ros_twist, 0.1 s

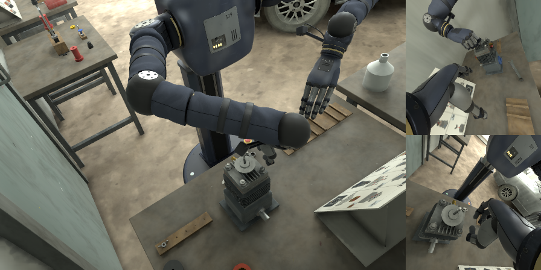R 498 -145 232, 0 0 -100, -97 25 0, 9, tips 17 30 106, 18 64 108, 7 43 74, -10 40 66, -21 39 59. L 440 76 247, 3 -19 -98, -47 87 -18, 96, tips 15 14 122, 21 -109 123, 4 -109 124, -13 -109 121, -28 -107 100. Base. Camera 896 -456 894, -63 25 -74, 52 84 -16

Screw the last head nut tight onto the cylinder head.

right_twist: {linear: {x: 0.027, y: -0.017, z: -0.005}, angular: {x: -0.01, y: 0.01, z: -0.65}}
right_gripper: {position: 0.010}
right_thumb: {thumb_x: 0.000, thumb_y: 0.000, thumb_z: 0.000}
right_index: {index_x: 0.000, index_y: 0.000, index_z: 0.000}
right_middle: {middle_x: 0.000, middle_y: 0.000, middle_z: 0.000}
right_ring: {ring_x: 0.000, ring_y: 0.000, ring_z: 0.000}
right_little: {little_x: 0.000, little_y: 0.000, little_z: 0.000}
left_twist: {linear: {x: 0.000, y: 0.000, z: 0.000}, angular: {x: 0.00, y: 0.00, z: 0.00}}
left_gripper: {position: 0.096}
left_thumb: {thumb_x: 0.000, thumb_y: 0.000, thumb_z: 0.000}
left_index: {index_x: 0.000, index_y: 0.000, index_z: 0.000}
left_middle: {middle_x: 0.000, middle_y: 0.000, middle_z: 0.000}
left_ring: {ring_x: 0.000, ring_y: 0.000, ring_z: 0.000}
left_little: {little_x: 0.000, little_y: 0.000, little_z: 0.000}
cmd_vel: {linear: {x: 0.000, y: 0.000}, angular: {z: 0.00}}
